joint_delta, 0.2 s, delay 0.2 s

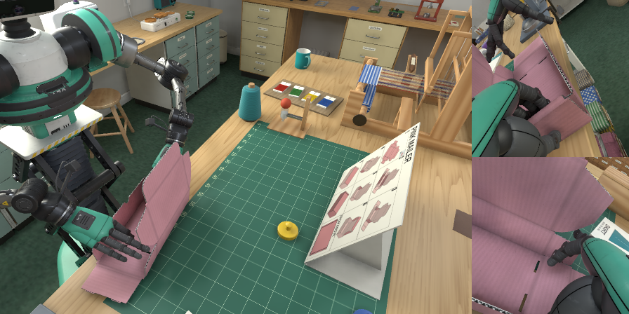R joints 24 61 -37 122 48 -52 41, 453 -166 947, 1 27 -96, 97 22 7, 96, tips 25 -32 114, 21 91 126, 5 154 102, -18 146 96, -35 118 92. L joints 35 48 -50 112 79 -55 -35, 404 60 914, 3 -14 -99, -23 96 -15, 17, tips 15 -43 122, 21 -75 125, 4 -75 124, -12 -73 121, -28 -74 109. Torso joints 329. Base. Camera 949 -414 1615, -39 66 -64, 85 53 3

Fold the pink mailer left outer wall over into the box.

R519459487463473486504500t500500500i500500500m500502498r500500500l500500500 L499501501500501501499485t501471484i500523494m501510496r500507498l500500500
